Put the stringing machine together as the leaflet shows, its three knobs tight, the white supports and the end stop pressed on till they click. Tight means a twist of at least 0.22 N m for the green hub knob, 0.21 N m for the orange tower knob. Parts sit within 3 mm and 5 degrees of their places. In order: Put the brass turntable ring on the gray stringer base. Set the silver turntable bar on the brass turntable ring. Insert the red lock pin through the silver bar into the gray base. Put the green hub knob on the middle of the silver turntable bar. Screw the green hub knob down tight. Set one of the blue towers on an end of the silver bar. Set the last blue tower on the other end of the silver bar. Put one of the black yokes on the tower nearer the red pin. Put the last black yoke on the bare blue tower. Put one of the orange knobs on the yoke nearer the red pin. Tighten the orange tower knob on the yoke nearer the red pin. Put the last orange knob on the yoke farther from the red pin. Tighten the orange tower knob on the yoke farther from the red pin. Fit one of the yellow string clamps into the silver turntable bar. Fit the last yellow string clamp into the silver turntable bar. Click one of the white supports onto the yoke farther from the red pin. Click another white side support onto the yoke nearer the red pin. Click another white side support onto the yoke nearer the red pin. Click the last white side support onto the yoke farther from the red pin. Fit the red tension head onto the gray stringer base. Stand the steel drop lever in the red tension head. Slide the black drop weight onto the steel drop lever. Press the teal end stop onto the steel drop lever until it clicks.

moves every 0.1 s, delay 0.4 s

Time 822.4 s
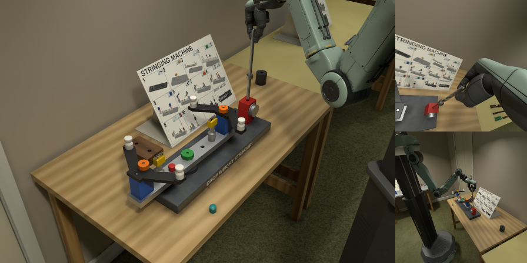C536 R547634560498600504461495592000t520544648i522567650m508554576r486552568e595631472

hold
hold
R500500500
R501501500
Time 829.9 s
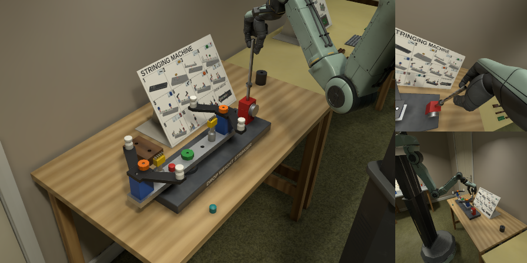C536 R547643560498600504461495592017t519531648i520581650m508554581r486550573e598633467

hold
hold
hold
hold
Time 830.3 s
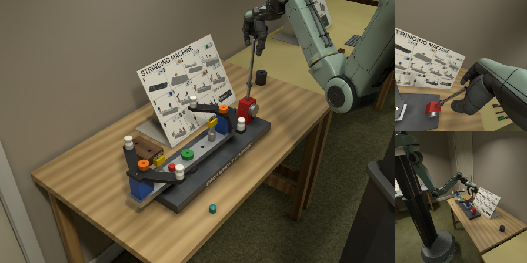C536 R547643560498600504461495592036t519518648i520594650m508551588r486548579e598633467

hold
hold
hold
hold
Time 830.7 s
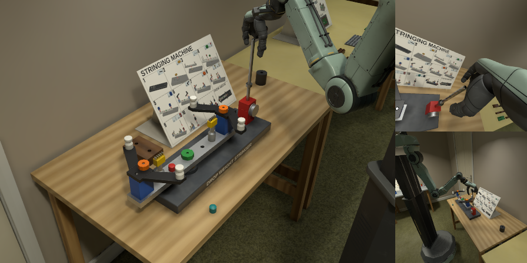C536 R547643560498600504461495592047t519510648i519602650m508553590r486549580e598633467

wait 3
R503500501
R507499503
R512498507
R517497510
R520496515500502502500
R520495521500505503500
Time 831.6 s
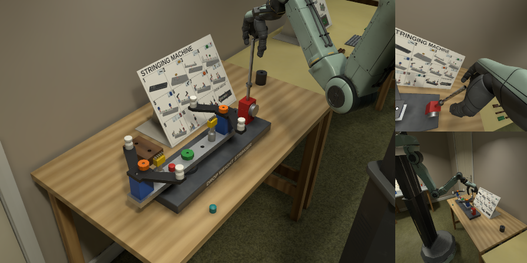C536 R547643561498600505461495592047t519510648i519602650m508553590r486549580e598633467

R516496527500507504500
R512496531500509506500
R510497533500510507500
R509497534500511507500
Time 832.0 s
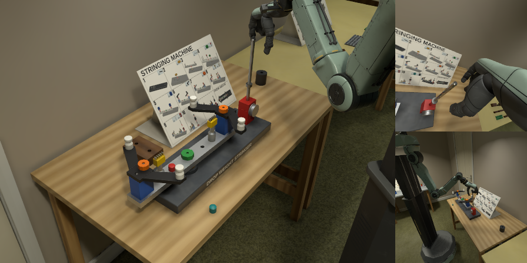C536 R554642565496600505462494592047t519510648i519602650m508553590r486549580e599633470

R509497534501511507500
R509496534501511507500
R509496534501511508500
R508495533501511508500
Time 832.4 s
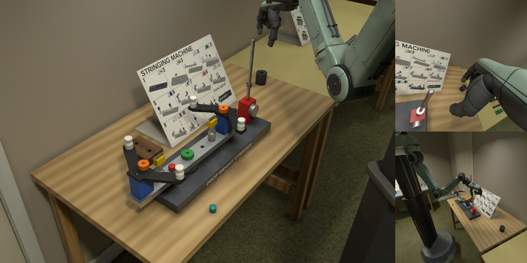C536 R559640578488599505475493596047t519510648i519602650m508553590r486549580e600630477

R508496533501511507500
R508496533501511507500
R508497534501511507500
R508497535501512507500
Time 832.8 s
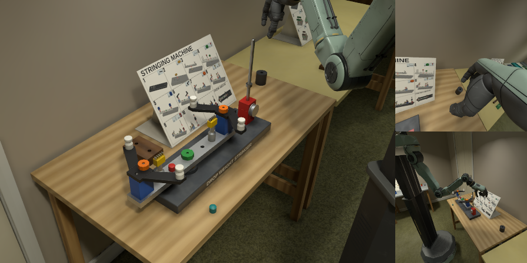C536 R563638594478597507492491599047t519510648i519602650m508553590r486549580e600627486

R507497535501512507500
R506496534501511507500
R507496533501511508500
R508497533501511508500
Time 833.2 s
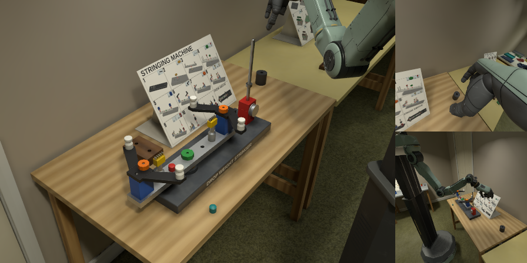C536 R566637609469594511509491599048t519510648i519602650m508553590r486549580e600622495

R508497533501511507500
R507497534501512507500
R507497534501511507500
R506498532501510506500
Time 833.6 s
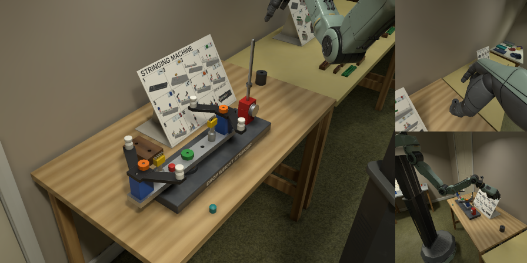C536 R569635624461590517527493596048t519510648i519602650m508553590r486549580e600616504

R506498527501509505500
R504498520501508504500
R503498513501505503500
R501500508501503502500
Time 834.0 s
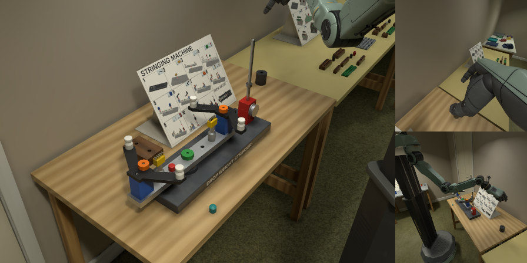C536 R572634641453585525544498590048t519510648i519602650m508553590r486549580e601605516

R500500504
hold
hold
hold
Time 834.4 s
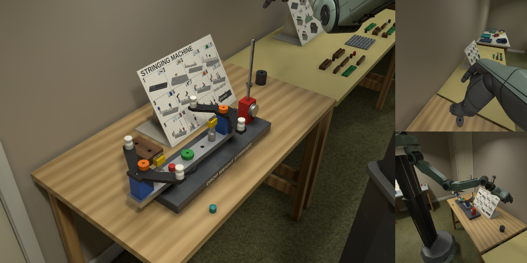C536 R574633649451582529552500586048t519510648i519602650m508553590r486549580e600601520

hold
hold
hold
hold
R500501500
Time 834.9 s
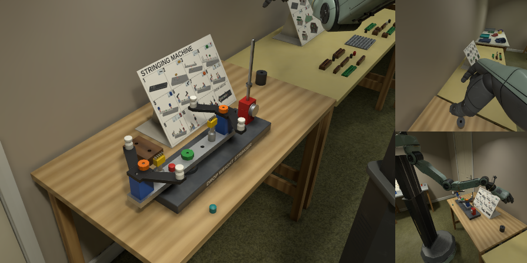C536 R574633650451581531553500585048t519510648i519602650m508553590r486549580e600600520

R500504500e499502501
R500508500e499507501
R500512500e499512501
R500516500e500516501
R500520500e500518501
R500523500e500519500
R500522500e500519500
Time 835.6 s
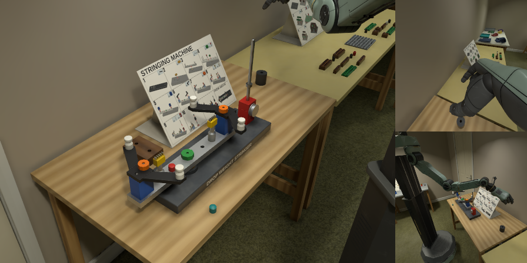C536 R574636650451582531553500585048t519510648i519602650m508553590r486549580e600602520

R500519500e499519501
R500519500e499519501
R500518500e499519501
R500519500e500519500
